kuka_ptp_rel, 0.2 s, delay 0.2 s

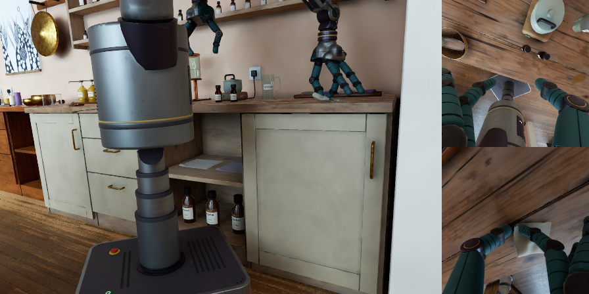R joints -28 77 -28 60 13 52 88, 820 77 931, -1 3 -100, 24 -97 -3, 17, tips 0 -25 232, 37 164 207, 0 21 234, -37 163 208. L joints -79 14 -121 135 -4 38 116, 335 476 1188, 1 1 -100, 90 -43 1, 104, tips 0 68 232, 37 -160 210, 0 -65 234, -37 -164 207. Torso joints 242. Camera -14 -1203 992, 24 95 -20, 97 -25 -5

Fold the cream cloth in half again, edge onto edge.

R: PTP_REL {A1 -0.03, A2 -0.01, A3 -0.01, A4 -0.10, A5 -0.01, A6 0.12, A7 0.05}
R: GRIP(18.8)
R: SET_thumb({thumb_x 0.0, thumb_y 1.0, thumb_z 0.6})
R: SET_middle({middle_x 0.0, middle_y -1.0, middle_z -0.5})
